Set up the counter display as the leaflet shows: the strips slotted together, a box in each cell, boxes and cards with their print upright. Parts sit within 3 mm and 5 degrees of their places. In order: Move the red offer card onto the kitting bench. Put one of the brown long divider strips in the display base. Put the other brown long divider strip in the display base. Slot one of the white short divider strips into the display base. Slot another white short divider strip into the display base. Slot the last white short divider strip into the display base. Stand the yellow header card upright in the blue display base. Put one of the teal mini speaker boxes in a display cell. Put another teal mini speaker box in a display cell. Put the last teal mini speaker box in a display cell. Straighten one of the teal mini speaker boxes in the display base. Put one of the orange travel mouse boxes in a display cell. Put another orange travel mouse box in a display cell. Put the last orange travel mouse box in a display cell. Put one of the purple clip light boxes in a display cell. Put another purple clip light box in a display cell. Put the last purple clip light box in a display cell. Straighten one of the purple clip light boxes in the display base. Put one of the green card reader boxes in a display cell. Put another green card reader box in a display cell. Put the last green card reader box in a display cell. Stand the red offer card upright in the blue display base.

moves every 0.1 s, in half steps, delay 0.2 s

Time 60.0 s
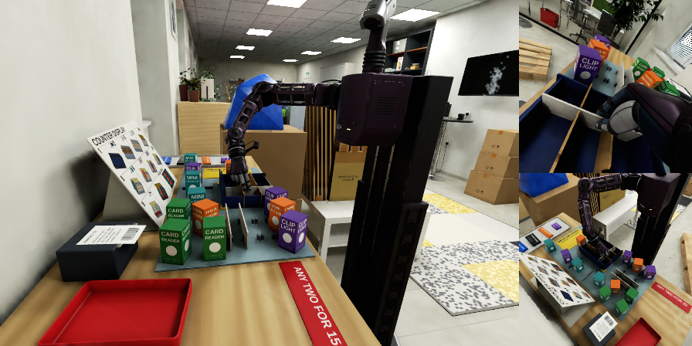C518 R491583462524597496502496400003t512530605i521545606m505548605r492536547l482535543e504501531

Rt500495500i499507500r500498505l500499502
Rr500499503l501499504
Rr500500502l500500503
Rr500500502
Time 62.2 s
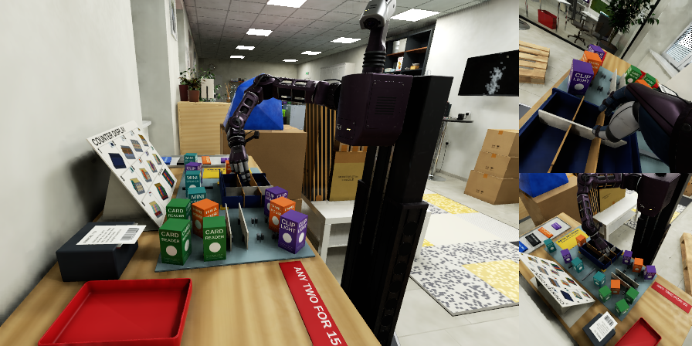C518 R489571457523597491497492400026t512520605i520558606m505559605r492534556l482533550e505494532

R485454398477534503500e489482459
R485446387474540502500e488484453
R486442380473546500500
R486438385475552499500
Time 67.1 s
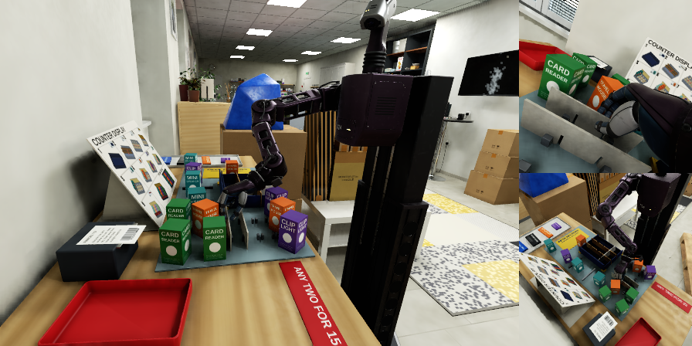C518 R480584408476592469406470484006t513530604i520550605m505548605r492534555l482533550e504519484

Rt500504500i500496500m500496500
Rt500499500i500495500m500500499
Rt500502499i499497500m500498499
Rt501507498i499499499m499496498
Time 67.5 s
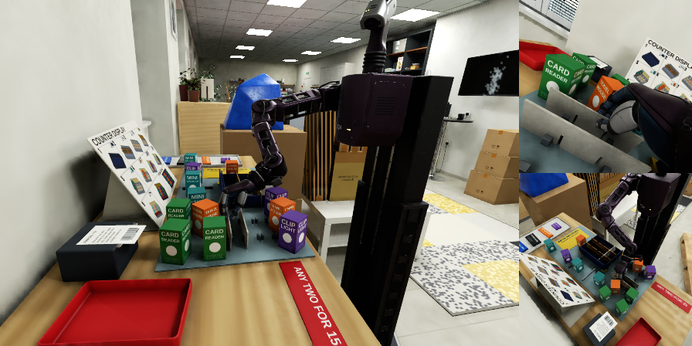C518 R480584408476592469406469484001t513532605i521546605m506545606r492534555l482533550e504518484

Rt501512496i498498498m499494498r500500498l500500498
Rt501513496i499497498l501500498
Ri499496498m500494497r500500497l501500498
Rt501511496i499495498l501500498
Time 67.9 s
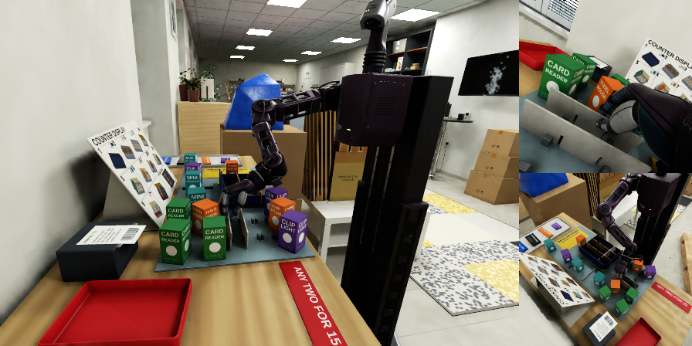C518 R480584408476592469406470484000t513533604i520545605m505544606r492534554l482533549e504519484

R502482499t501510496r500500498l500500498
R503460501r500500498l500500498
R503444516502490499500
R504438536504476498500r500500498l500500498
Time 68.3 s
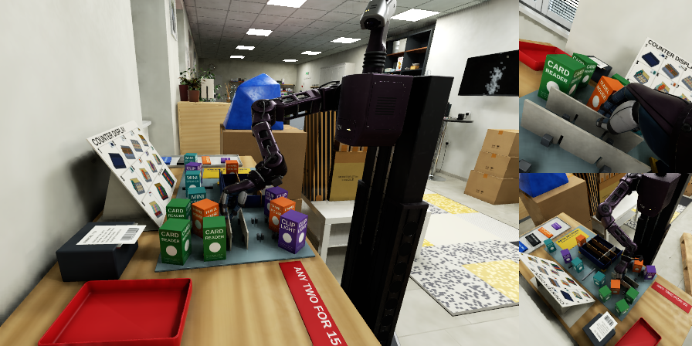C518 R480582408476592469406470484000t513533604i520545605m506544606r492533551l483533546e503516485

R505442551503466496500e481450592
R506448557505462496500e488454597
R507454559505460497500r499501498l500501499e495448594
R508454556505460497500
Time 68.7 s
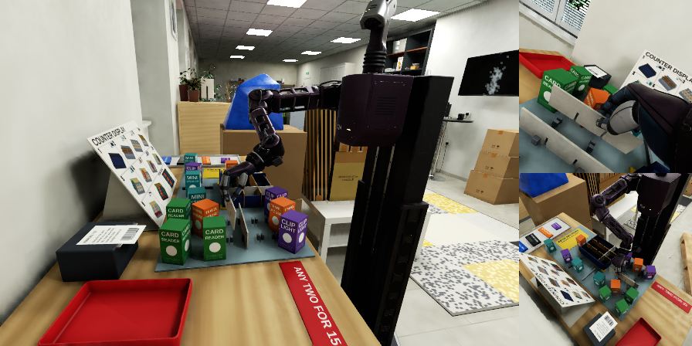C518 R481570416483593467410472466000t513533604i520545605m506544605r492533549l482533544e499506502

R509458556505460496500
R508460556505460496500
R509466558505460496500
R508472556506460495500
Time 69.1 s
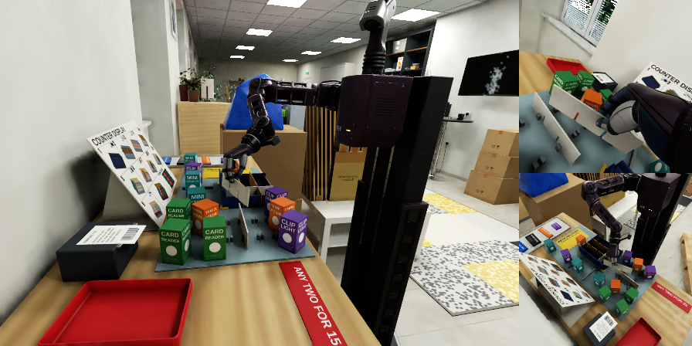C518 R482561428494594467423475441000t513533604i520545605m506544605r491534548l482534544e501494519

R508478556506460495500
R505484555505460497500
R505490555505460497500
R506496557506460495500
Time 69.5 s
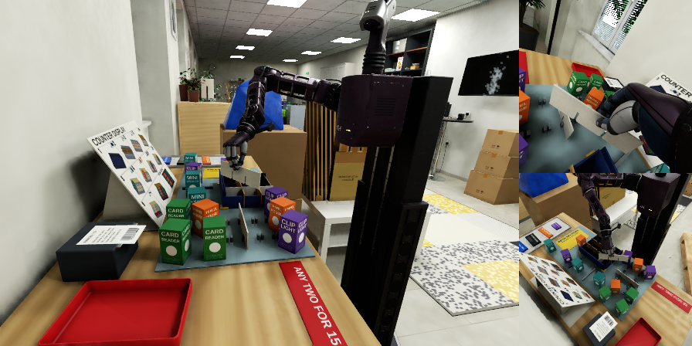C518 R484555441506595471442479421000t513533604i520545605m506544605r491534548l482534543e506481528

R507502555506460495500e510472506
R507510555505460497500e504502522
R508520561507460496500e502518526
R507522559507462496500e501522520
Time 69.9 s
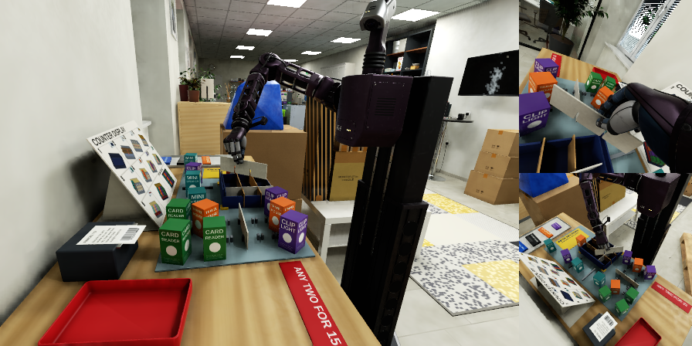C518 R485555453515596477467483407000t513533604i520545605m506544605r491534548l482534543e508475530

R508524556507462496500e499530521
R509524554507460496500e498540523
R509524554507462496500t499510497i499496499r500501499l500501499e499538521
R508524552505464497500e499536516
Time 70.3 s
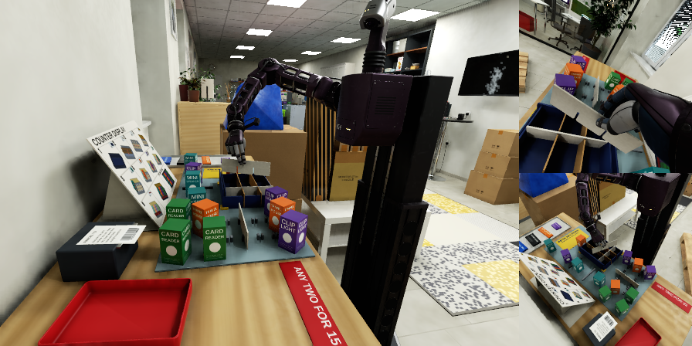C518 R487560466523596487494488401000t513533604i520545605m506544605r491534548l482534543e508481535

R505526538504472498500e495538509
R504528522504482498500e497536508
R504522509502492499500e497526504
Re499512503
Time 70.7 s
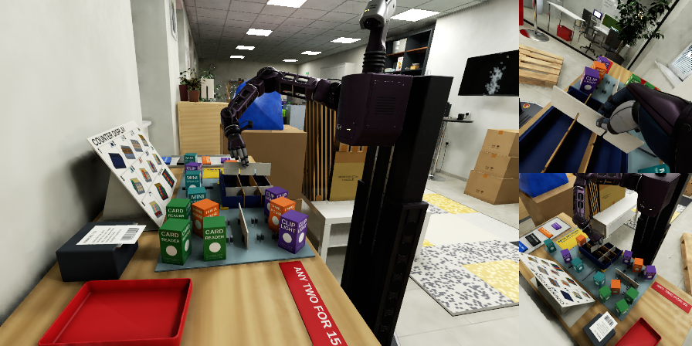C518 R488566476527596496518491402000t512533604i519545605m506544605r492535547l482535543e508489538

hold
hold
hold
R502500499497496499500
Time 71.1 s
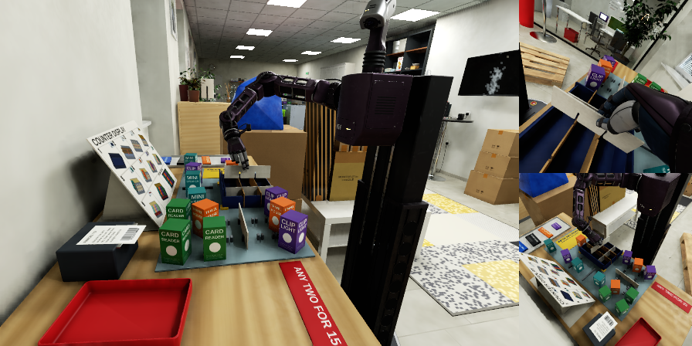C518 R488567477527596496519491402000t512533604i519545605m506544605r492535547l482535543e508491538

R500500500492492497500
R500504500492492497500e501524506
R502508499
R502510499
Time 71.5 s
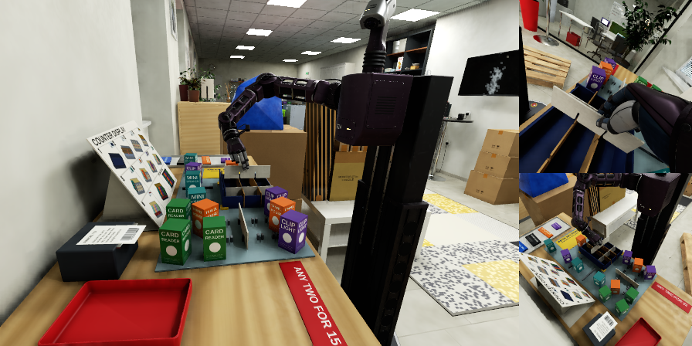C518 R488568477529596494523487404000t512533604i519545605m506544605r492535547l482535543e507494539

R501510497
R501512497e503516505
R502512499
R503510501500498500500
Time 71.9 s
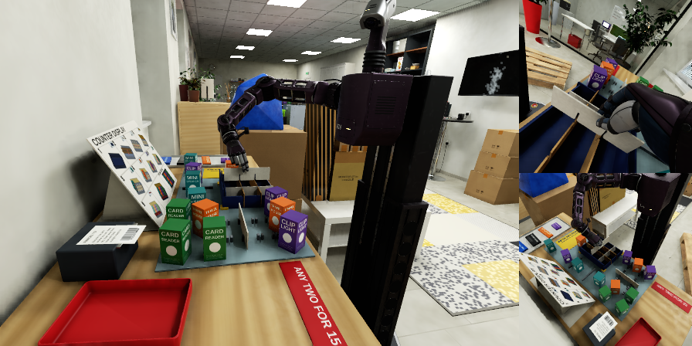C518 R488571477529595494524486404000t512533604i519545605m506544605r492535547l482535543e507496539

R504510498
R504512498500500500500
R502510499
R502510499e501516506
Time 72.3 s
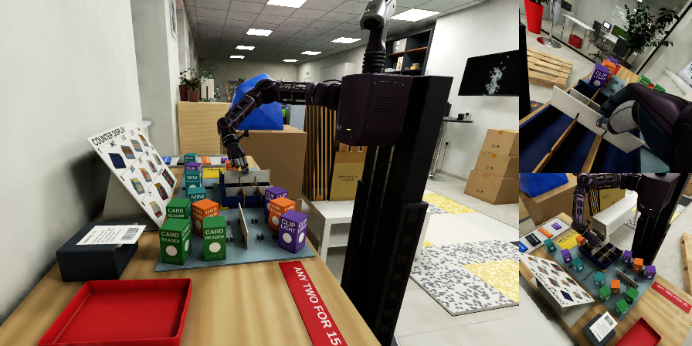C518 R488573477529595494524486404000t512533604i519545605m506544605r492535547l482535543e507499538

R503510496
R502508499
R502504499
hold
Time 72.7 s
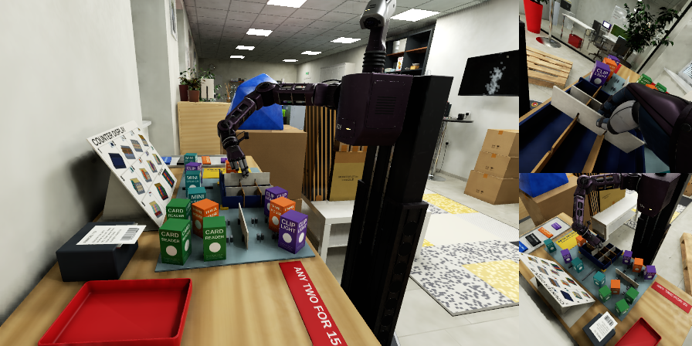C518 R488575477529595494524486404000t512533604i519545605m506544605r492535547l482535543e507501539

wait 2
R503502496
R503508496
R501512497
R502512499
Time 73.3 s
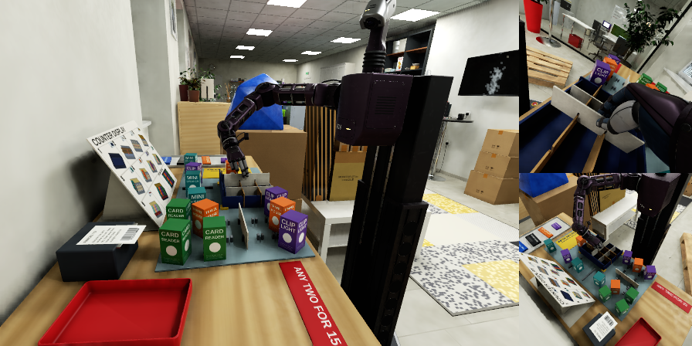C518 R488576477529595494524486404000t512533604i519545605m506544605r492535547l482535543e507502538

R502510499
R502510499
R503510496
R503510496
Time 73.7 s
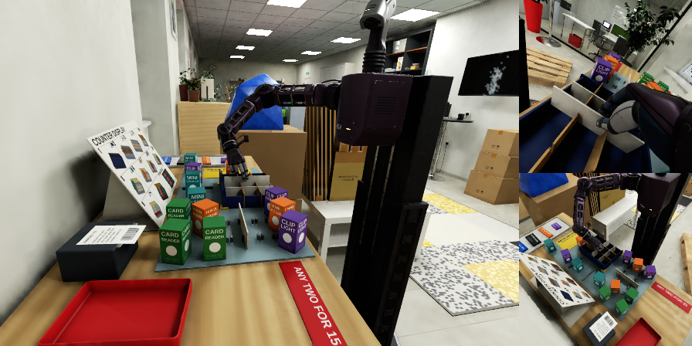C518 R488578477529595494524486404000t512533604i519545605m506544605r492535547l482535543e507504538

R502510499
R502512499
R502512499
R502510499
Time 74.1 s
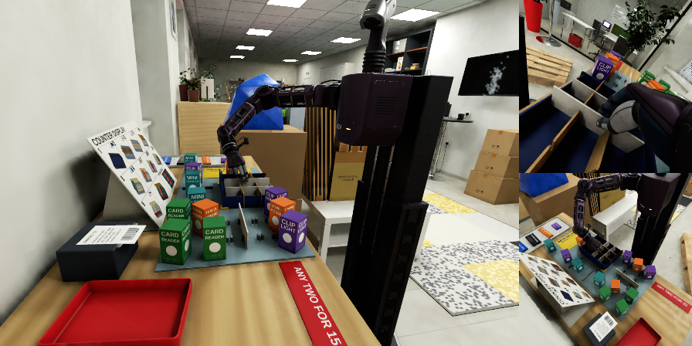C518 R488581477529595494524486404000t512533604i519545605m506544605r492535547l482535543e507505537

R504506498
R504502498
hold
hold
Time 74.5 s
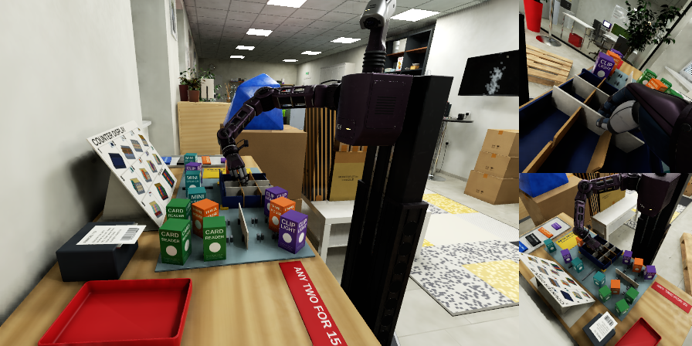C518 R488583477529595494524486404000t512533604i519545605m506544605r492535547l482535543e506506537

Rt500507498i500497499m499496498r500501500
Rt500502500i500499500m500499500r500501500
Rt500499500i500502500m500502500r500499500
Rt500497500i500504500m500504500r500499500
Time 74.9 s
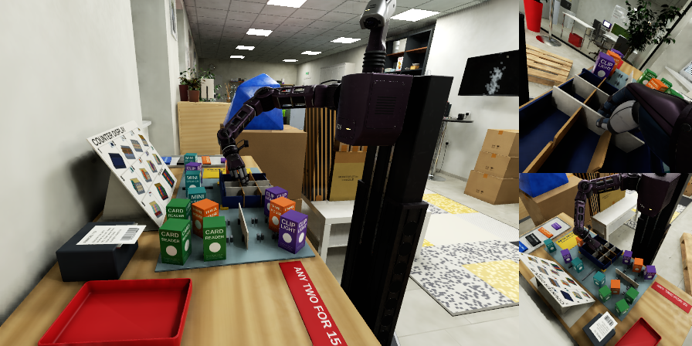C518 R488583477529595494524486404000t512532605i520545605m505544606r492536547l482535543e506506537

Rt500494499i500507499m500508499r500499501l500500501
Rt500490499i500509500m500510499r500499503l500499502
Rt500493500i500506500l501498503
Rm500504500r500500505l501499504
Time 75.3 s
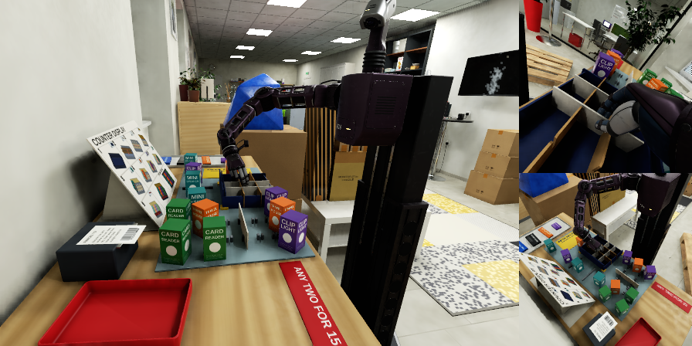C518 R488583477529595494524486404013t512527604i520552605m506552605r492534548l482534544e506506537

Rr500500504
Rr500499503l500500502
Rr500500502l500500501
R502498499r500500502l500500501
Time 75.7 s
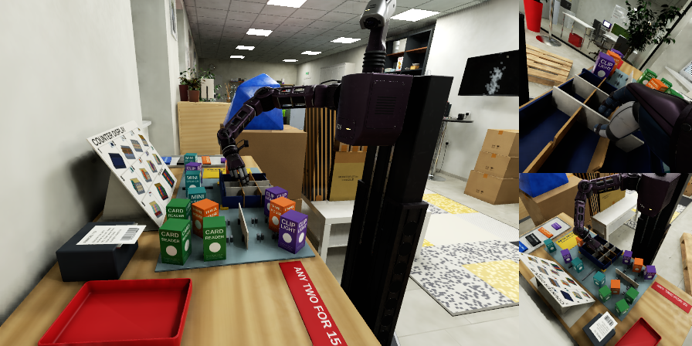C518 R488583477529595494524486404020t512523605i520555605m506556605r492533554l482533548e506506537

R502492499l500500501
R502472499l500500501
R504450498t500499500i500501500m500501500l500500501
R503426496l500500501e509466522
R501418497t500498500i500503500m500502500e511466523
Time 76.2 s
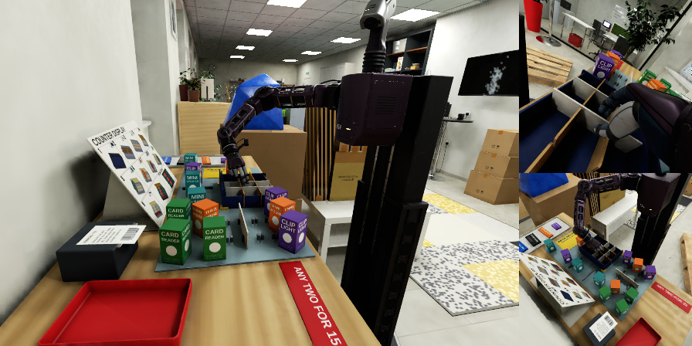C518 R488579477529595494524486404020t512523605i520555605m506556605r492533555l482533549e507503538

R502430499
R502454499
hold
R501494497
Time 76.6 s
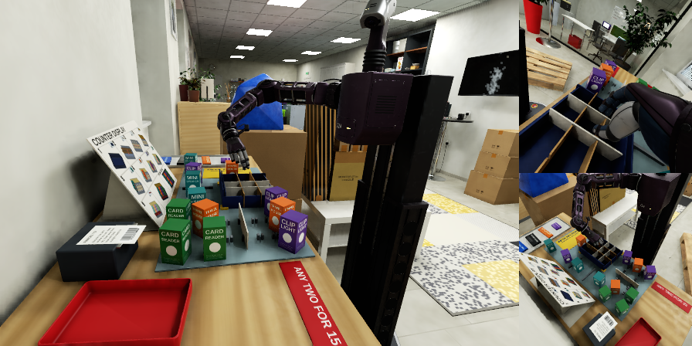C518 R488564477529596494524486404025t512521605i520558605m506558605r492533555l482533550e509496542

hold
hold
hold
R500498491498502501500
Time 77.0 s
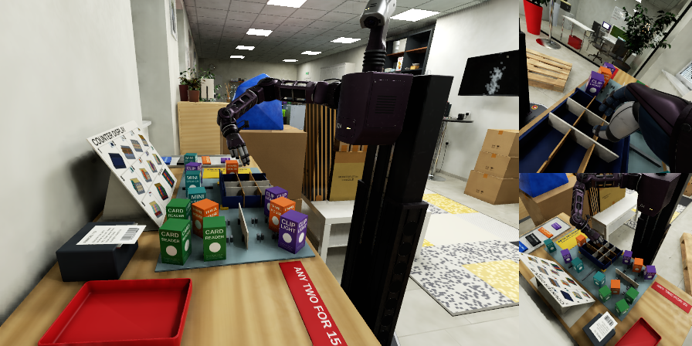C518 R488563477529595494524486404025t512521605i520558605m506558605r492533555l482533550e509496542

R496496473496506502500
R490492452491512504500
R482488431487516506500e488498475
R476482414483522506500e483496466
R471476396479530508500e484494463
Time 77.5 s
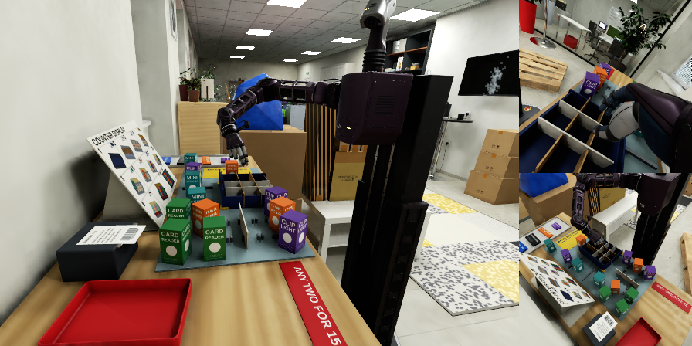C518 R485562467526596486517481403025t512521605i520558605m506558605r492533555l482533550e507496539

R469472384477536507500e481502456
R467470378476542505500e480504450
R464468373477548503500e482500444
R467470374479552499500e482502435
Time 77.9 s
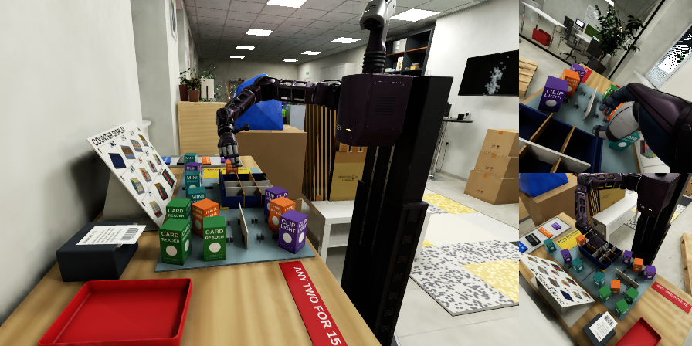C518 R479557447518593469499469405025t512521605i520558605m506558605r492533555l482533550e503495529

R470474379482556495500
R476480392488558493500
R482490404493560490500
R492502419499560489500e494510429
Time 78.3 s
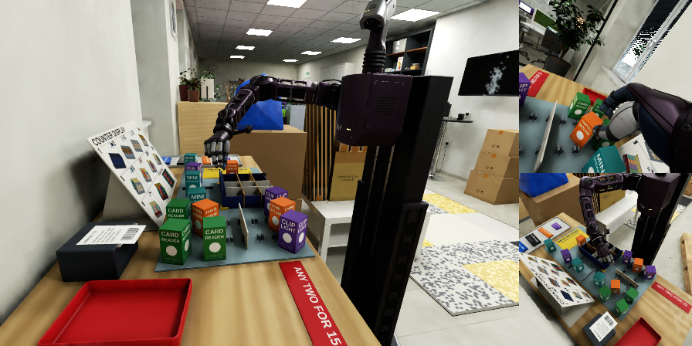C518 R471551420505588452463457417025t512521605i520558605m506558605r492534555l482533550e500496514

R503512434505560487500e497516426
R518524451513558485500e501512426
R530530465519554484500e505512428
R541534480524548486500
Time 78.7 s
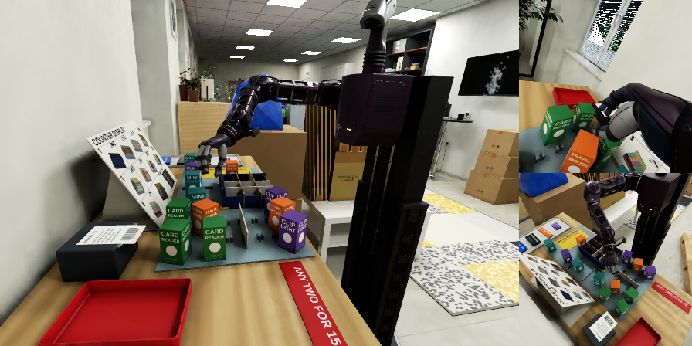C518 R469552405493588454428463441025t512521605i520558605m506558605r492534555l482533550e499497499

R550532493527544487500
R555530502530538488500e513502440
R555526508529532490500e513510449
R553522512527526491500e513510454
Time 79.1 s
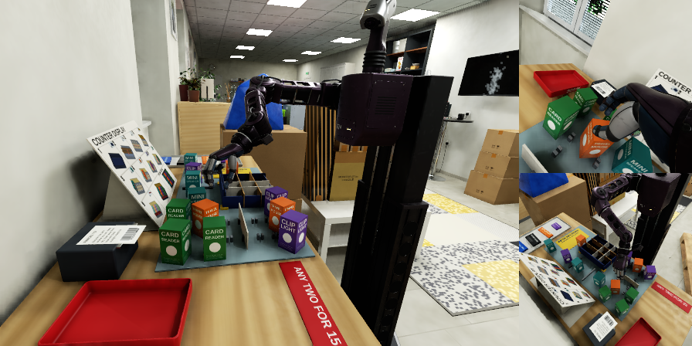C518 R477560402490596473409480464025t512521605i520558605m506558605r492534555l482533550e502498485

R547516515525520492500
R537508513520514495500
R529506510516510497500
R519502506511506499500
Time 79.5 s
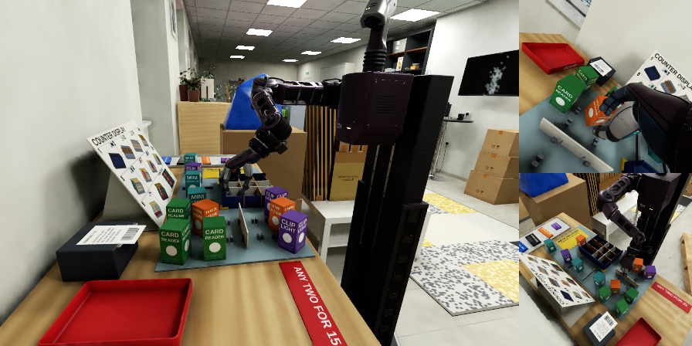C518 R488564406493600494403492479025t512521605i520558605m506558605r492534555l482533550e504499477

hold
hold
hold
hold
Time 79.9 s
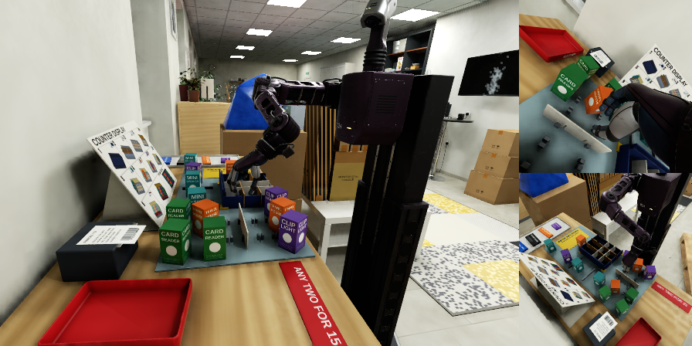C518 R490564407493600499402493481025t512521605i520558605m506558605r492534555l482533550e505499476

R502510499t500503500i500497500m500497500e497518504
R502524499t501506499i500499500m500498500
R502542499t500504500i500497500m500496500e501556502
R502552499t500503499i500499500m500499500e503568505
R503548501t500506498i500497499m499497499r500500499l501500499e504558507
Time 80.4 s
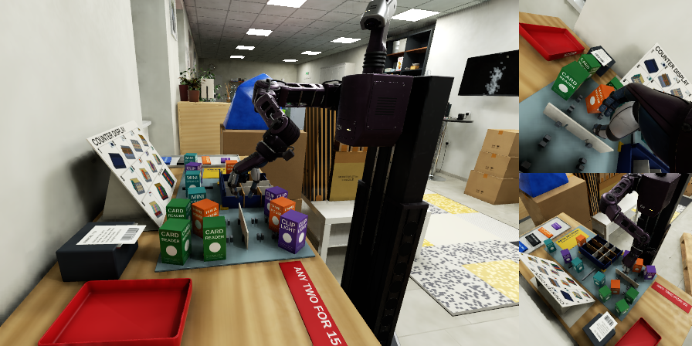C518 R490569407493600499402493481019t513525604i520556605m506556605r492534555l482533550e505505476

R503532501t500501500i501500500m499500500r500500501l501500500e504536507
R503516501t500503500i500498500m500498500r500500499
Rt501506498i499497499m500497499r500500498l500500498
R502500499t500498501i500498501m500499501r500500501l500500501
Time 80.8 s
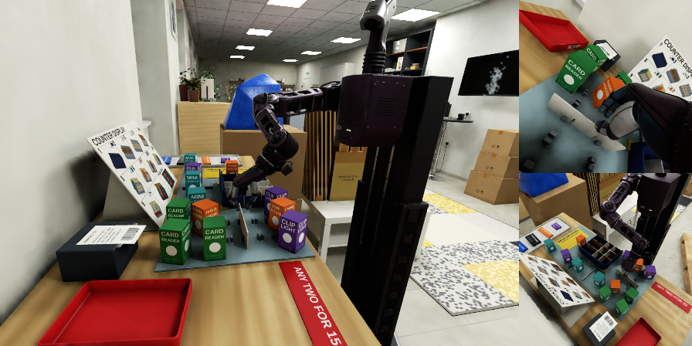C518 R491577407493600499402493481014t513528604i520555605m505554605r492533555l483533549e505514477

Ri500500501m500501501r500500501
R502502499
R502512499
R503522501t500499500e504526500
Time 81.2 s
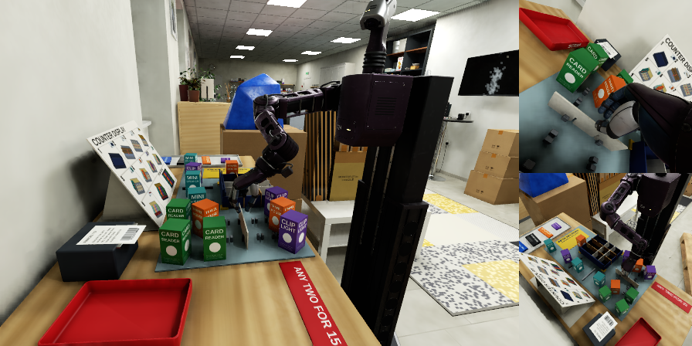C518 R491577407493600499402493481013t513527604i520553606m505553605r492533555l482533550e505514477

R503526501e505534506
R501524502e505528502
R500520500e505524502
R502518499e505522502
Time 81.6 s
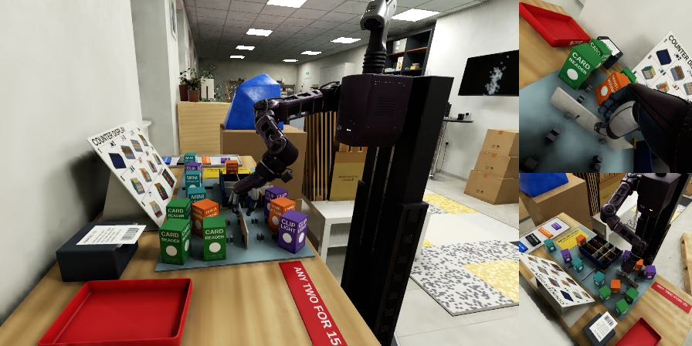C518 R491581407493600499402493481015t512526605i520553606m505553605r492533555l482533550e506520477

Re504514503
hold
R502500499
Rt500505500i500494500m500495500
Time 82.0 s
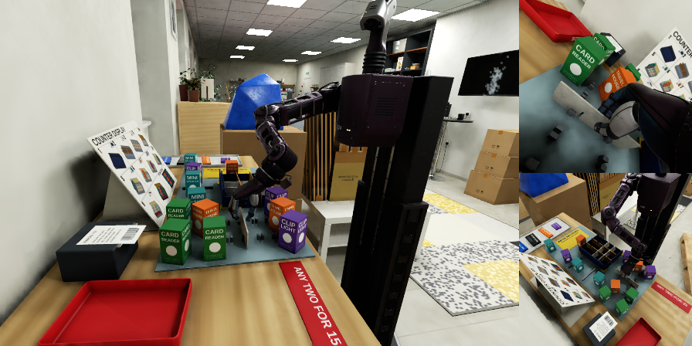C518 R491584407493600499402493481015t512526605i520553606m505553605r492533555l482533550e507523477

hold
Rt500505500i500494500m500495500
Rt500505500i500493500m500494500
Rt500505500m500495500
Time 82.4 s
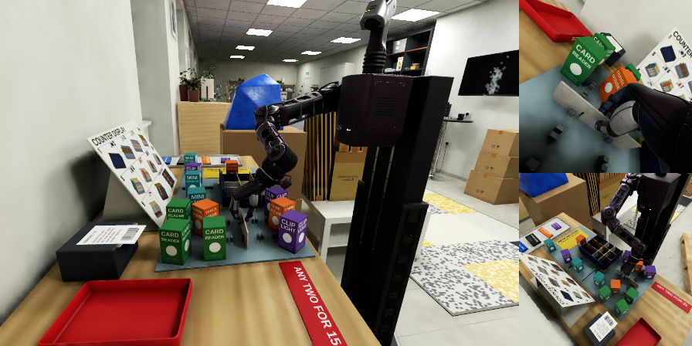C518 R491585407493600499402493481004t513531605i520547606m505548606r492533555l482533550e507523477

Rt500505500i500495499m500495500
Rt500504498m500499498
Rt501509496i498495498m500497497r500501498l500500498
Rt502513495i498493497m500496497r500500497
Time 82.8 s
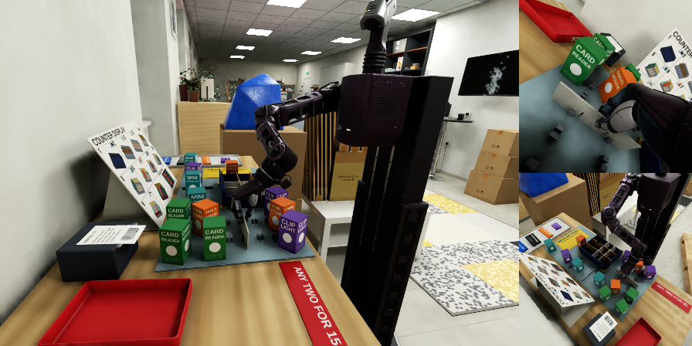C518 R491584407493600499402493481000t512532605i521544606m505545606r492533555l482533550e507523477

Rl500500498
Rr500500498l501500498
Rt501511496r500500498
Rr500500498l500500498
R503496501
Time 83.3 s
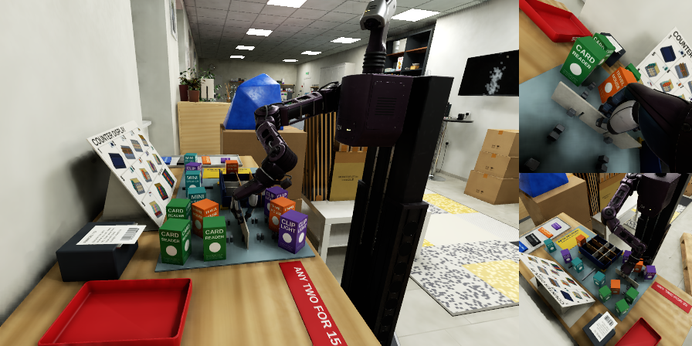C518 R491585407493600499402493481000t513533604i521544606m506545605r492534552l483533547e507523477

R503476501r500500498l500500498e493472499
R502456504500498500500e486450503
R501442524500486500500e475434530
R500440549500474500500m499495498r500501498l500501498e468424562
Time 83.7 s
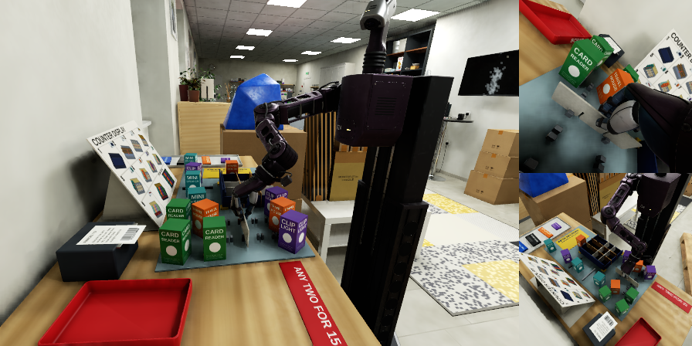C518 R491580407493600499402493480000t513533604i521544606m506545605r492533550l482533545e506518477

R499446565500466500500e470428588
R500454572500462500500e478442596
R500458573500460500500
R500458573499460498500t502511496r499501499l500501499
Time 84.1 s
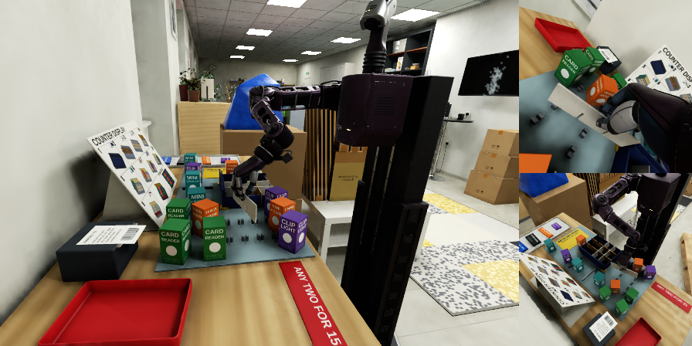C518 R490569420493600497409492459000t512533604i521544606m505545605r492534548l482534543e500504493

R499462574499460498500
R500468573500460500500
R500474572498462501500
R499480570498462501500
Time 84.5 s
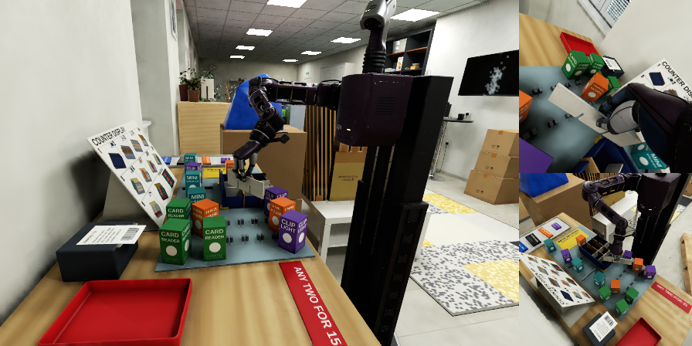C518 R490561435495600494424492435000t512533604i521544606m505545605r491535547l482535542e500496516

R500488572500460500500
R501494571500460500500
R500498569500460500500
R500502567500462500500
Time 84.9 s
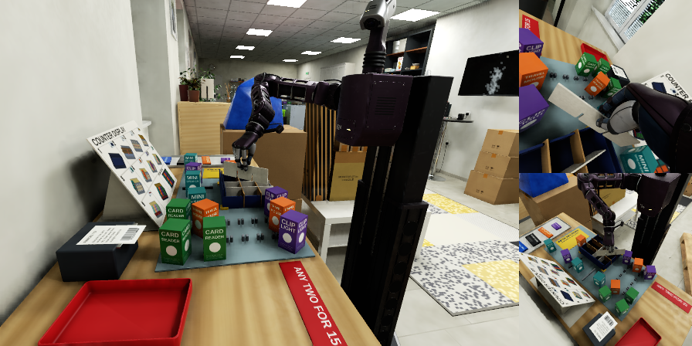C518 R489559452496600492449491414000t512533604i521544606m505545605r491535547l482535542e506491536

R498504559500468500500e528462535
R498506550500472500500e522468523
R500508545500474500500e519486526
R498510550501472502500
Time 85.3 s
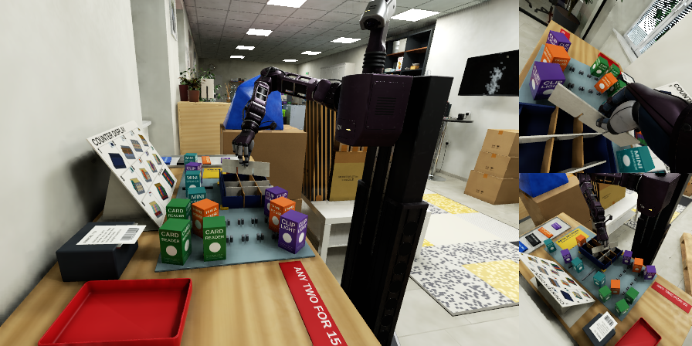C518 R489559463498600491468491406000t512533604i521544606m505545605r491535547l482535542e513484544

R500514558501468502500
R500518564500464500500
R500520569500462500500t503512496r500501500
R501520566498460501500
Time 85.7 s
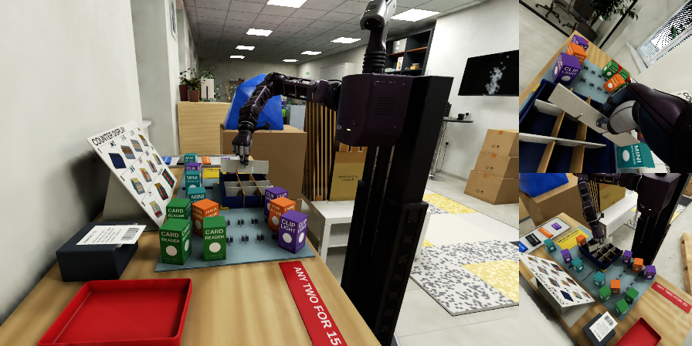C518 R488562476500600490489490401000t512533604i521544606m505545605r491535547l482535542e519494555

R501522562498462501500
R501520551500470500500
R501514538500478500500
R501508520501488502500
